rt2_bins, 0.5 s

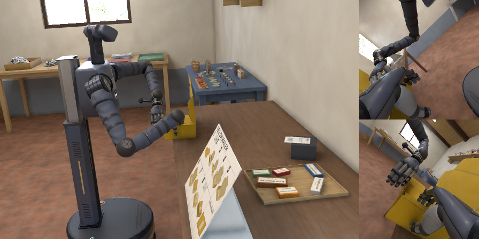R 439 -64 833, 2 43 -90, 3 90 43, 54, tips 15 15 125, 21 83 125, 4 84 125, -13 84 122, -27 80 109. L 326 49 813, 2 -26 -96, 11 96 -26, 72, tips 15 -3 124, 21 -90 125, 4 -91 125, -12 -92 122, -27 -89 109. Base. Camera 386 -2010 1517, 4 95 -31, 100 -6 -6

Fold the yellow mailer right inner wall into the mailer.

0 128 128 128 128 128 128 159 128 130 127 128 127 128 128 126 128 128 127 128 128 126 128 128 128 128 128 128 128 63 128 128 128 128 128 128 128 128 128 128 128 128 128 127 127 128 128 128
